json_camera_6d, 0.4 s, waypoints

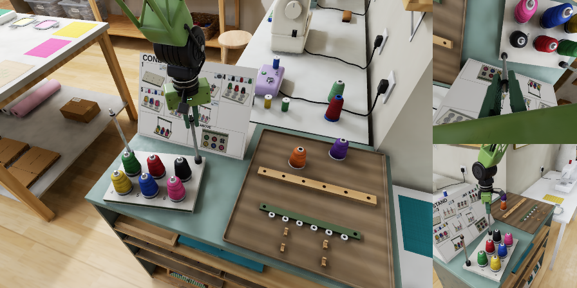R -69 -51 737, 4 69 72, -97 20 -13, 14. Camera 683, -6 -68 -73
{"arm": {"position": [-0.069, -0.051, 0.737], "rotation": [0.239, 0.695, -0.678, -0.970, 0.203, -0.134], "gripper": 0.014}}

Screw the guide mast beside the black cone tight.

{"arm": {"position": [-0.069, -0.051, 0.737], "rotation": [0.234, 0.696, -0.679, -0.971, 0.200, -0.129], "gripper": 0.030}}
